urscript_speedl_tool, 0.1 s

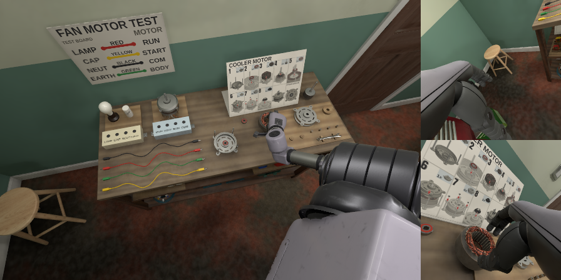R 300 846 489, 11 93 35, 27 -36 89, 48, tips 15 15 124, 23 78 125, 5 78 125, -11 40 66, -27 37 59. L -314 756 -351, 0 100 0, 91 0 -42, 96, tips 15 12 123, 26 -105 124, 5 -106 125, -16 -106 122, -40 -102 103. Base. Head -57 65. Camera 953, 0 91 42, 100 0 0

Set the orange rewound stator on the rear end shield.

speedl(in_tool([-0.011, 0.004, 0.002, 0.00, 0.00, 0.00]), a=5) # right
rq_move(128) # right
set_thumb([0.000, 0.000, 0.000]) # right
set_index([0.000, 0.000, 0.000]) # right
set_middle([0.000, 0.000, 0.000]) # right
set_ring([0.000, 0.000, 0.000]) # right
set_little([0.000, 0.000, 0.000]) # right
speedl(in_tool([0.000, 0.000, 0.000, 0.00, 0.00, 0.00]), a=5) # left
rq_move(0) # left
set_thumb([0.000, 0.000, 0.000]) # left
set_index([0.000, 0.000, 0.000]) # left
set_middle([0.000, 0.000, 0.000]) # left
set_ring([0.000, 0.000, 0.000]) # left
set_little([0.000, 0.000, 0.000]) # left
set_base([0.000, 0.000, 0.00])
set_head([0.00, 0.00])
